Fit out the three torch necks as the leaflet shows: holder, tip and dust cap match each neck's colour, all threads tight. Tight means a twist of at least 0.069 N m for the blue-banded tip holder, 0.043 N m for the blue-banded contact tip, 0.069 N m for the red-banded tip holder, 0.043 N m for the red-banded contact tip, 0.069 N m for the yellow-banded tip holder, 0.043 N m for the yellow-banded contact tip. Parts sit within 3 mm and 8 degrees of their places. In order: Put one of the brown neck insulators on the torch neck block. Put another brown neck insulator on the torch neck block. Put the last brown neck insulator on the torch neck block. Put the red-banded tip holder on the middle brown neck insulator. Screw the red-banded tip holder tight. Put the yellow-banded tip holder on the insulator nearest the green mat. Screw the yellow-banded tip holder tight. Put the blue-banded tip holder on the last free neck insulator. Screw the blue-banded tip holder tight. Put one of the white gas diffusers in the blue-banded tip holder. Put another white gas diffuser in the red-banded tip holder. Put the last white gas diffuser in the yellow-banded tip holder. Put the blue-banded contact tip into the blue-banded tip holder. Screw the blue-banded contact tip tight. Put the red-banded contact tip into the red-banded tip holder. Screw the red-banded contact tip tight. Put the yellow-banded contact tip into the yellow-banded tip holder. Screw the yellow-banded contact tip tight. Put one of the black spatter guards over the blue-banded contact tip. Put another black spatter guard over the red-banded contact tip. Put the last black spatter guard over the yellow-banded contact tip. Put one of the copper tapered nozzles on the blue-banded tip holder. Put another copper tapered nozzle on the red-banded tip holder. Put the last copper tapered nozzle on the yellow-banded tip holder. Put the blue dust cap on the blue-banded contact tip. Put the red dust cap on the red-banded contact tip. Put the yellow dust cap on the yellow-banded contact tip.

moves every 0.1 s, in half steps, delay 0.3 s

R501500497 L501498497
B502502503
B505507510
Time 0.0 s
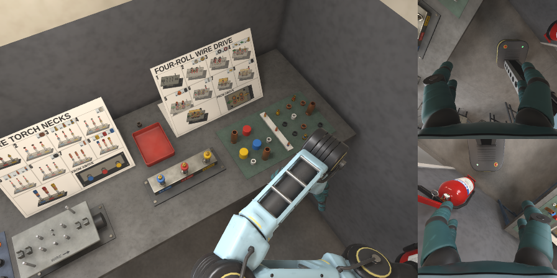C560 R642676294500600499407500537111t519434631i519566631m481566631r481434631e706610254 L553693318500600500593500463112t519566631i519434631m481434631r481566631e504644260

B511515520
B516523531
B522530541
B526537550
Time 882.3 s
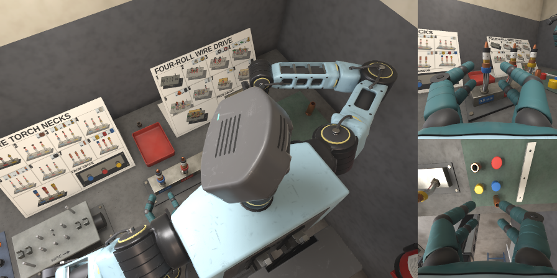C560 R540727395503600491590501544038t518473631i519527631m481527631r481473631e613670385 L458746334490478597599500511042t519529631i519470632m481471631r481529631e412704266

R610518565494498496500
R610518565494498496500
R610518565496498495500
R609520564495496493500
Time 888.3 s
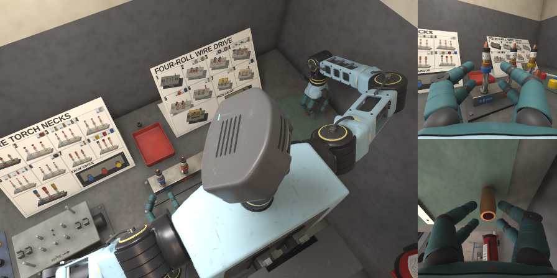C560 R602763432513597478587500549030t518477631i519524631m481524631r481478631e618674381 L458746334490478597599500511042t519529631i519470632m481471631r481529631e412705265

Rt500505500i500501500m500495500r500506500
Rt500500499m500495500r500506500
Rt500499500m500495500r500506500
Ri500499500m500495500r500506500
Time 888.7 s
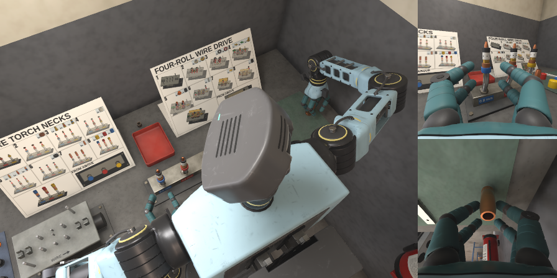C560 R602763432513597478587500549023t518482632i519521631m481518631r481485631e618674381 L458746334490478597599500511042t519529631i519470632m481471631r481529631e412705265

Rm500495500r500506500
Rm500495500r500506500
Rm500495500
Rm500495500
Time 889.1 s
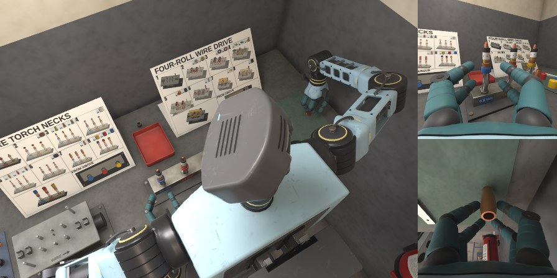C560 R602763432513597478587500549025t518481631i519522631m481513631r481490631e618674381 L458746334490478597599500511042t519529631i519470632m481471631r481529631e412705265

Rm500495500
Rt500502499i500498499m500499499r500502499
Rt500507497i500491497m500492496r500510495
Rt500512496i500483494m500486492r500517491
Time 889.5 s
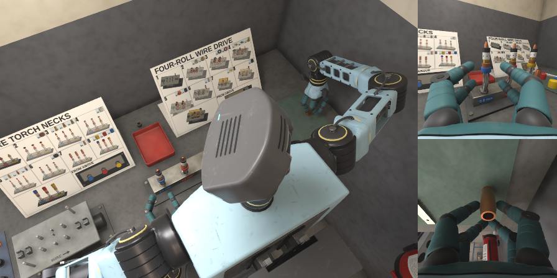C560 R602763432513597478587500549025t518481632i519522631m481509631r481494632e618674381 L458746334490478597599500511042t519529631i519470632m481471631r481529631e412705265

Rt500514495i500479492m500481490r500521488
hold
R499492498t500512496r500519489
R499484498
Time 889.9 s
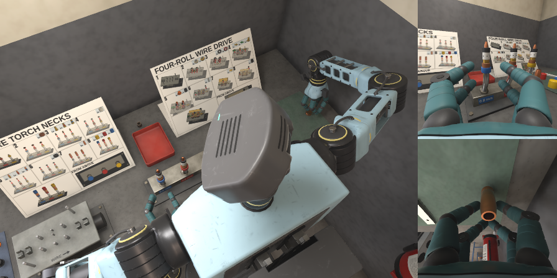C560 R602763432513597478587500549021t518483630i519520631m481507630r481496631e618674381 L458746334490478597599500511042t519529631i519470632m481471631r481529631e412705265

R499468498
R501452497
R501428497
R499410494
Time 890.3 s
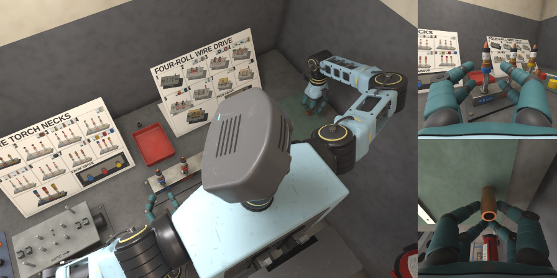C560 R602761432513597478587500549020t518484630i519520631m481507630r481497631e619673380 L458746334490478597599500511042t519529631i519470632m481471631r481529631e412705265

R486394489
R469390479
R440404463498500501500
R417426449
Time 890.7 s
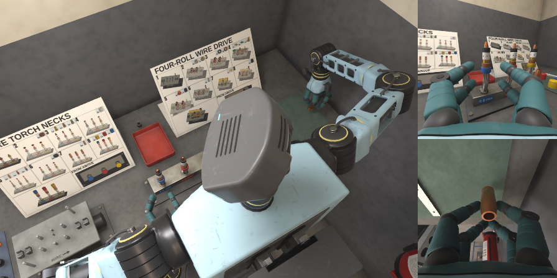C560 R602748432513597478587500549020t518484630i519520631m481507630r481497631e622669377 L458746334490478597599500511042t519529631i519470632m481471631r481529631e412705265

R398446438
R390456433
R386462430
R386464430
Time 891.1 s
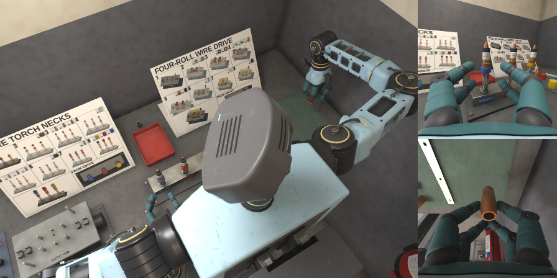C560 R591735425513597479587500549020t518484630i519520631m481507630r481497631e624667374 L458746334490478597599500511042t519529631i519470632m481471631r481529631e412705265

R387464427
R386464426
R386464424
R384464424e455506546
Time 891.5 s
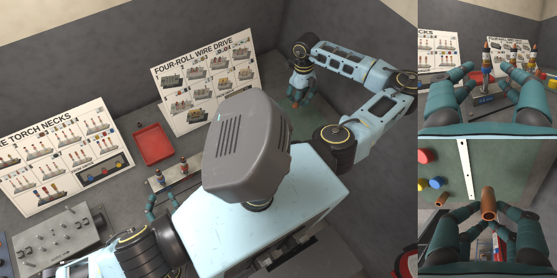C560 R575730416513597478587499549020t518484630i519520631m481507630r481497631e623667376 L458746334490478597599500511042t519529631i519470632m481471631r481529631e412705265

R383464429
R382464432
R381466432
R380466431
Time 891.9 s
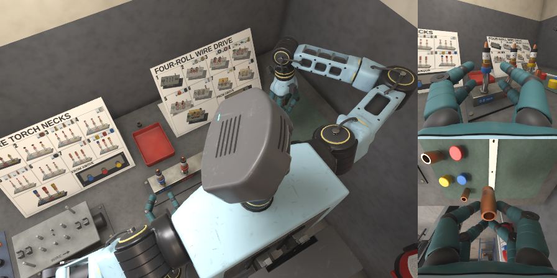C560 R557724405513597478587500549020t518484630i519520631m481507630r481497631e616668383 L458746334490478597599500511042t519529631i519470632m481471631r481529631e412705266

R382466430
R385466428
R387466427
R387466427e384498540
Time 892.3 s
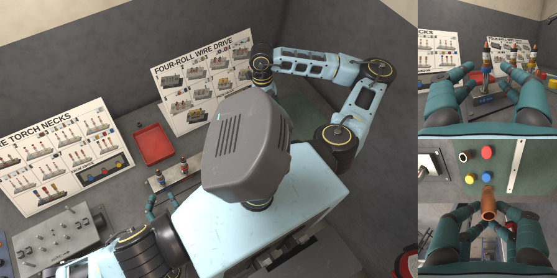C560 R538719394513597478587499549020t518484630i519520631m481507630r481497631e603670392 L458746334490478597599500511042t519529631i519470632m481471631r481529631e412705266

R384468426e375494533
R383474427e373480525
R383482429e371474515
R383490429e373476505
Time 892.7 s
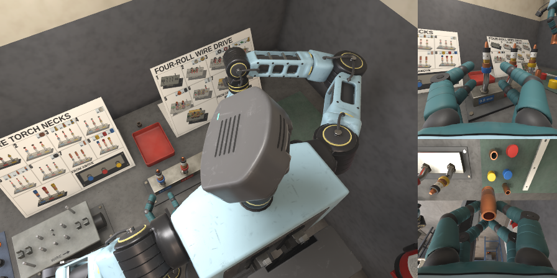C560 R517713382513597478587499549020t518484630i519520631m481507630r481497631e585671399 L458746334489478597599500511042t519529631i519470632m481471631r481529631e412705266

R386498430e373488495
R385502428e374492486
R385502428e373496475
R383502427
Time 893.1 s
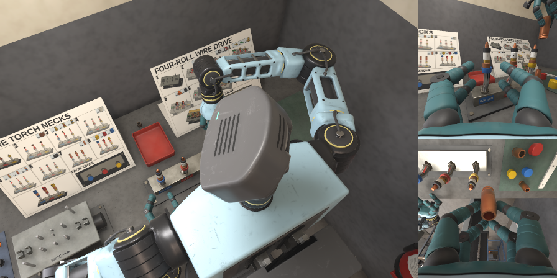C560 R500711372514597478587499549020t518484630i519520631m481507630r481497631e564667401 L458746334490478597599500511042t519529631i519470632m481471631r481529631e412704266

R383498427
R385500428
R391502432
R400506437
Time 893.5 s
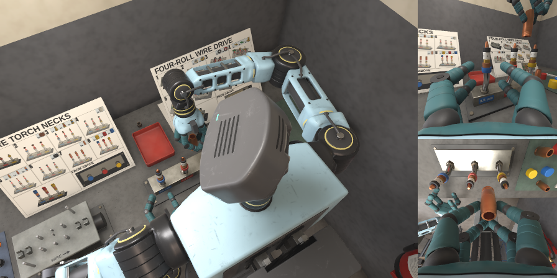C560 R482711361514596477587499549020t518484630i519520631m481507630r481497631e544666396 L458746334489478597599500511042t519529631i519470632m481471631r481529631e412705265

R418512447
R438518459
R463522475
R481522487
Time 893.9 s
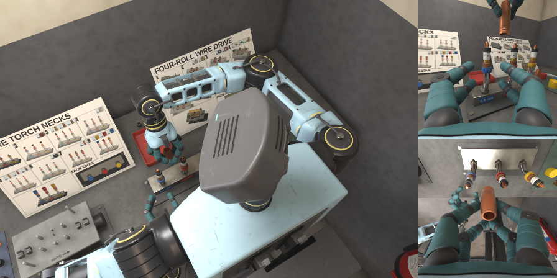C560 R464711351514596477587499549020t518484630i519520631m481507630r481497631e527666387 L458746334489478597599500511042t519529631i519470632m481471631r481529631e412705265

R496516495
hold
hold
R502500499
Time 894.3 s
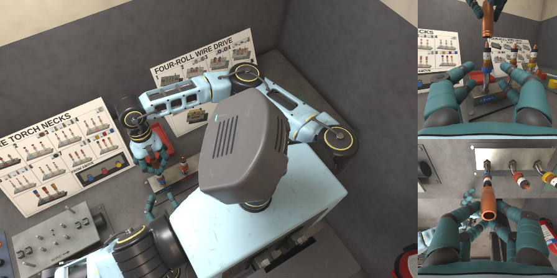C560 R457715347513597477587500549020t518484630i519520631m481507630r481497631e523667383 L458746334490478597599500511042t519529631i519470632m481471631r481529631e412705266

hold
hold
hold
hold
hold
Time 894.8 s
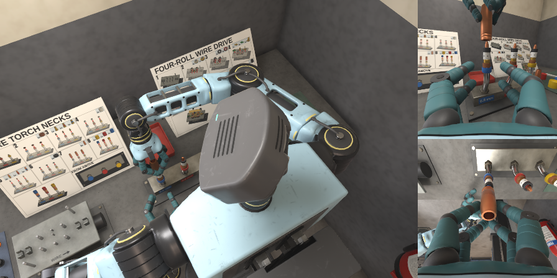C560 R457716347513597477587500549020t518484630i519520631m481507630r481497631e523667383 L458746334490478597599500511042t519529631i519470632m481471631r481529631e412705265

R506498499
R507500501
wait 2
R504498498
R504498498
hold
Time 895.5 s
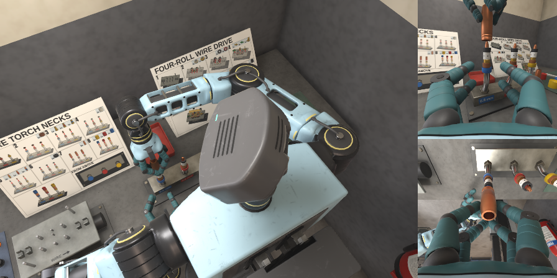C560 R457716347512597477587500549020t518484630i519520631m481507630r481497631e523667384 L458746334490478597599500511042t519529631i519470632m481471631r481529631e412705266

hold
R503502501
R503506501
R502512499
R502514499
R502514499
R503512501
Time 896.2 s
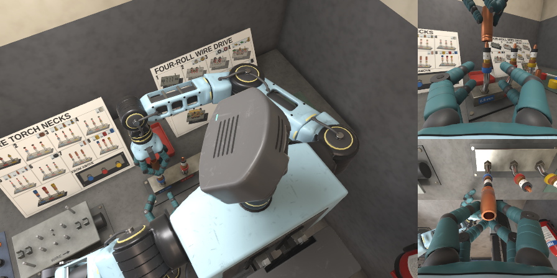C560 R457717347513597477587500549020t518484630i519520631m481507630r481497631e523668384 L458746334490478597599500511042t519529631i519470632m481471631r481529631e412705266

R504508500
hold
hold
hold
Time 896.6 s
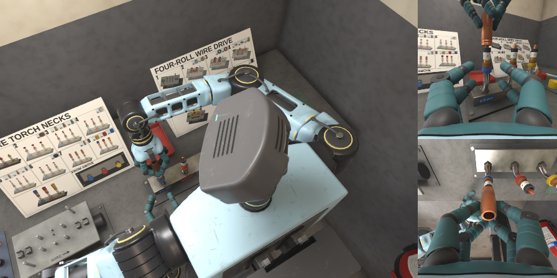C560 R457719347513597477587500549020t518484630i519520631m481507630r481497631e523669383 L458746334490478597599500511042t519529631i519470632m481471631r481529631e412705265

hold
hold
R502498499
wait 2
R503500501
hold
R502502499
R504502498
R504504498
hold
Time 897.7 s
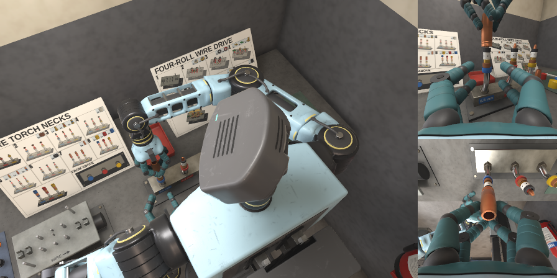C560 R457719347513597477587500549020t518484630i519520631m481507630r481497631e523669383 L458746334490478597599500511042t519529631i519470632m481471631r481529631e412705265

R504504498
hold
R502504499
R502504499
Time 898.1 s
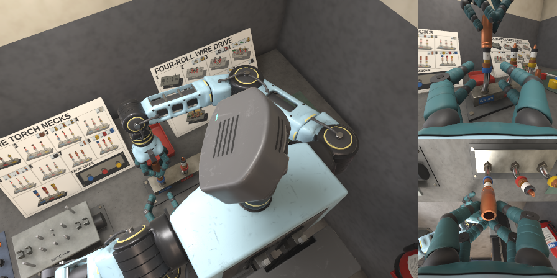C560 R457720347512597477587500549020t518484630i519520631m481507630r481497631e523669383 L458746334490478597599500511042t519529631i519470632m481471631r481529631e412705265

R502506499
R504506500
R504506500
R504506500
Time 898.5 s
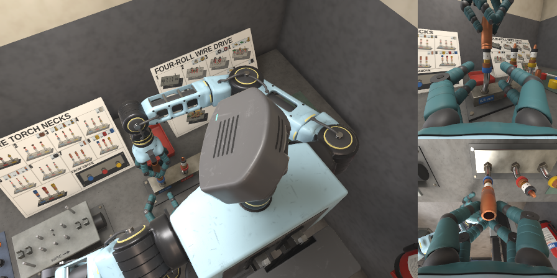C560 R457721347513597477587500549020t518484630i519520631m481507630r481497631e523670383 L458746334490478597599500511042t519529631i519470632m481471631r481529631e412705265

R502506499
R502506499
R502506499
R504506498
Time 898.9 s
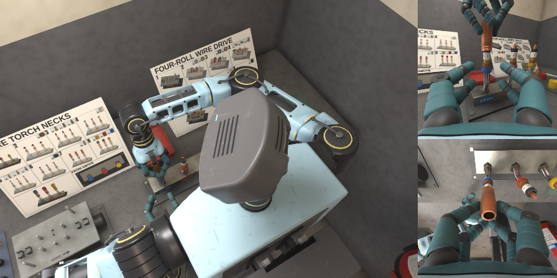C560 R457722347513597478587500549020t518484630i519520631m481507630r481497631e523670383 L458746334490478597599500511042t519529631i519470632m481471631r481529631e412705265

R504506498
R504506500t500511496i500479491
R503506501
R503506501
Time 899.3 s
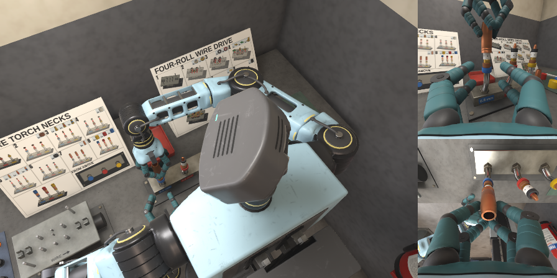C560 R457724347513597477587500549020t518484630i519520631m481507630r481497631e523671383 L458746334490478597599500511042t519529631i519470632m481471631r481529631e412705265

R504506498
R504506498
R504506498
R504506500
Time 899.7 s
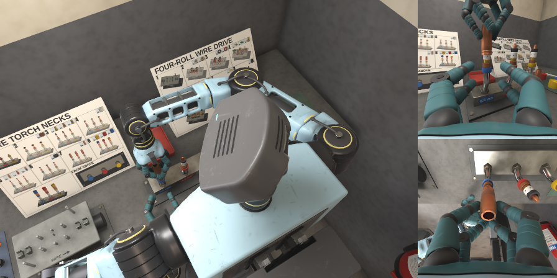C560 R457725347513597477587500549020t518484630i519520630m481507630r481497631e523671383 L458746334490478597599500511042t519529631i519470632m481471631r481529631e412705266

R504506500
R502506499
R502506499
R502506499
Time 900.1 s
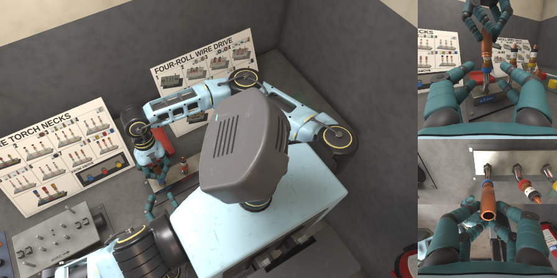C560 R457726347513597477587500549020t518484630i519520630m481507630r481497631e524672383 L458746334490478597599500511042t519529631i519470632m481471631r481529631e412705265

R504506498
R504506498
R504506498
R502508499
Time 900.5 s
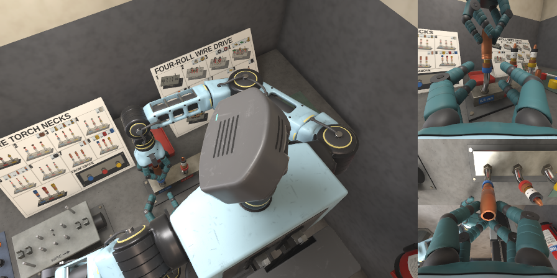C560 R457727347513597477587500549020t518484630i519520630m481507630r481497631e523672383 L458746334490478597599500511042t519529631i519470632m481471631r481529631e412705265

R502508499
R503506501
R503506501
R504506500
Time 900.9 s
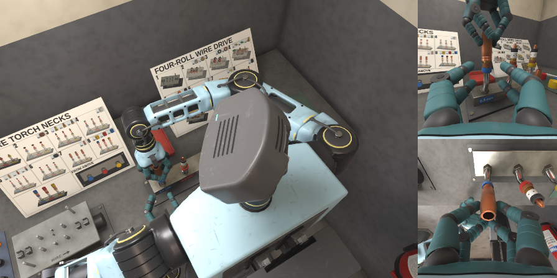C560 R457729347513597477587500549020t518484630i519520630m481507630r481497631e523673383 L458746334490478597599500511042t519529631i519470632m481471631r481529631e412705265

R504508498
R502498499
hold
R502496499
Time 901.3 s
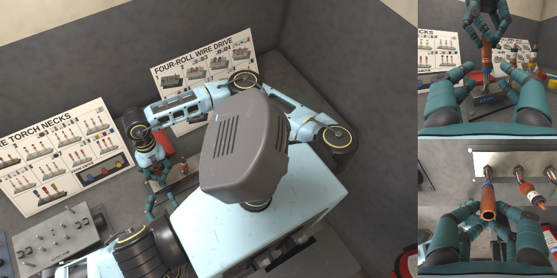C560 R457730347512597478587500549020t518483630i519520630m481507630r481497631e523673383 L458746334490478597599500511042t519529631i519470632m481471631r481529631e412705266

hold
hold
hold
hold
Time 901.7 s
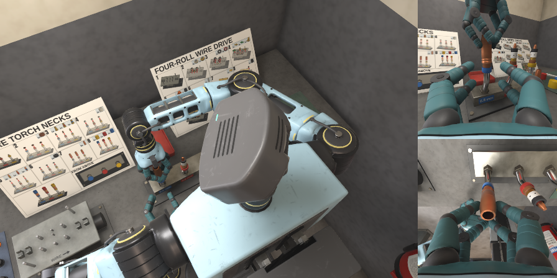C560 R457729347513597477587500549020t518483631i519520630m481507630r481497631e523673383 L458746334490478597599500511042t519529631i519470632m481471631r481529631e412705266

R504498498t500518493i500471487m500474484r500527482
Rt500519492i500469485m500472482r500529480
R506498499
Rt500520491
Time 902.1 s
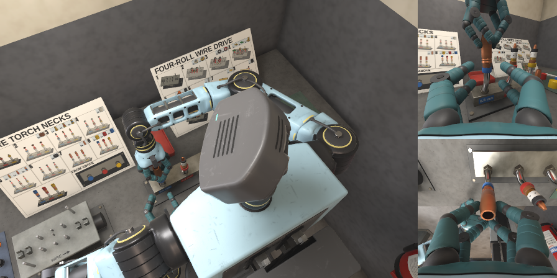C560 R457729347513597477587500549020t518483631i519519630m481507630r481497631e523673383 L458746334490478597599500511042t519529631i519470632m481471631r481529631e412705265

R504500500m500471481
hold
R504502498
hold
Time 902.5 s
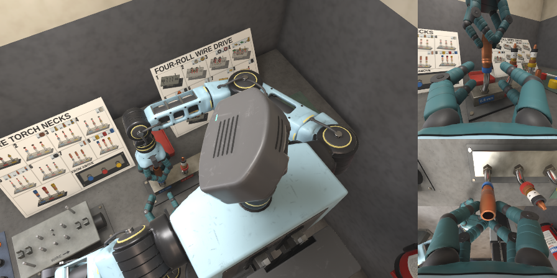C560 R457729347512597477587500549019t518484630i519519630m481507630r481497631e524673383 L458746334490478597599500511042t519529631i519470632m481471631r481529631e412705265

R504504498
R503506501
hold
R502506499
R504506498
R504506498
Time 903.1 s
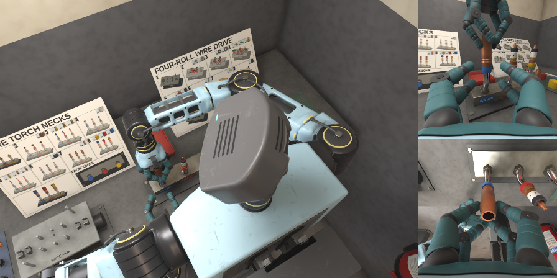C560 R457730347512597478587500549019t518484630i519519630m481507630r481497631e524674383 L458746334490478597599500511042t519529631i519470632m481471631r481529631e412705266

hold
R502504499
R502504499
R502504499
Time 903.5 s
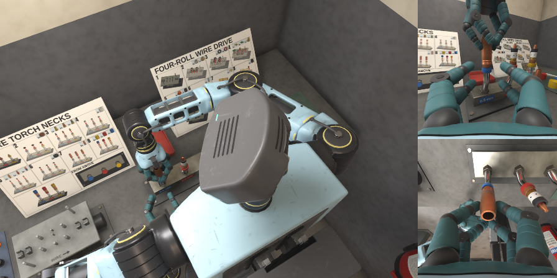C560 R457731347512597478587500549019t518484630i519519630m481507630r481497631e524674383 L458746334490478597599500511042t519529631i519470632m481471631r481529631e412705266

R502506499
hold
R502508499
R504508498
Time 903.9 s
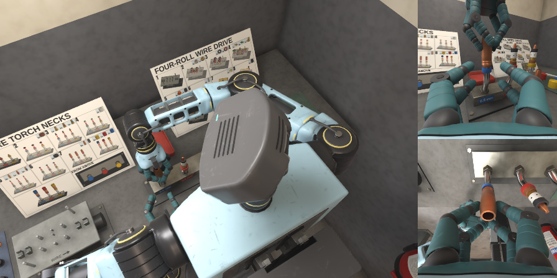C560 R457731347512597478587500549019t518484630i519519630m481507630r481497631e523674383 L458746334490478597599500511042t519529631i519470632m481471631r481529631e412705266

R504510498
R502498499
hold
hold
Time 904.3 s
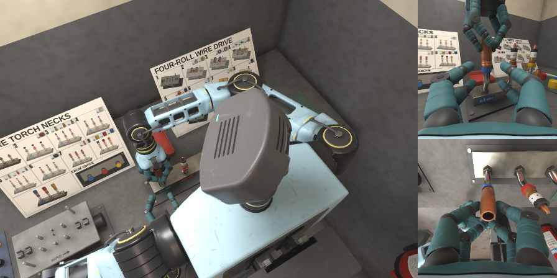C560 R457732347512597478587500549019t518484630i519519630m481507630r481497631e523674383 L458746334490478597599500511042t519529631i519470632m481471631r481529631e412705266

hold
hold
hold
Rt501520491i500467482m500470479r500531477
R504500498t501525488i500461477m500465473r500535471
